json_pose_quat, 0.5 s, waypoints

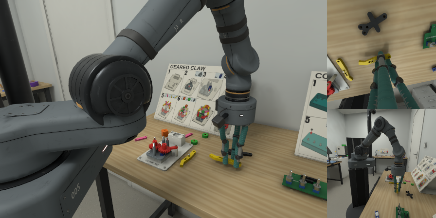R 477 282 34, 1 0 -100, 100 0 1, 22. Base. Camera 324 -262 399, -9 94 -34, 100 8 -4
{"arm": {"position": [0.477, 0.282, 0.034], "rotation": [0.000, 0.707, 0.707, 0.004], "gripper": 0.022}, "base": [0.000, 0.000, 0.000]}

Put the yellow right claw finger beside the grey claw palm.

{"arm": {"position": [0.391, 0.324, 0.069], "rotation": [0.000, 0.886, 0.464, 0.001], "gripper": 0.010}}
